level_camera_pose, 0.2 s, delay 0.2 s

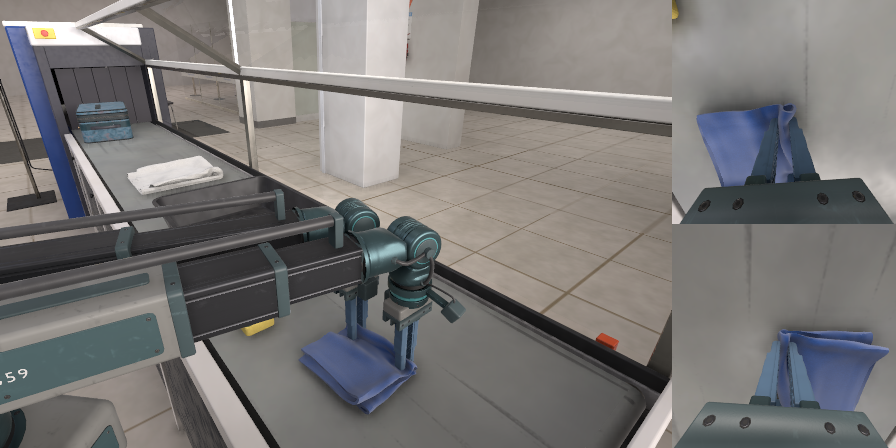R 118 508 512, 2 100 1, -78 2 -63, 11. L 36 508 590, 2 100 0, 78 -2 63, 14. Camera 529, 0 42 91, 100 1 0
R529627378502600501422502437011 L509627398502600500578498563014

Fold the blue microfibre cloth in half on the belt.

R528627377500600500422500437008 L511627399501600500578499563042
